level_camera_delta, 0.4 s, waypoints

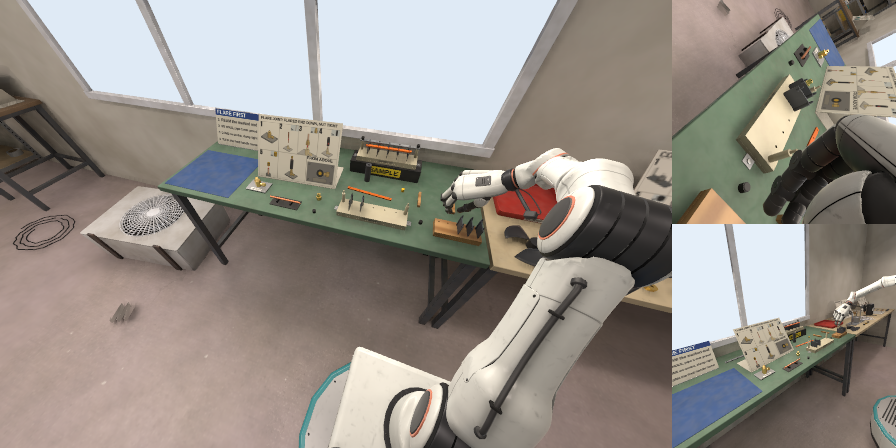R 446 582 598, 9 93 35, -96 -1 28, 14, tips 21 49 176, 34 84 178, 9 84 178, -15 57 94, -31 55 84. Base. Head 20 48. Camera 718, 0 75 67, 100 0 0

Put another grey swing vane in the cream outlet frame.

R548509486499500499499t500500500i500500500m500500500r500500500l501500500 B500500500 E499500
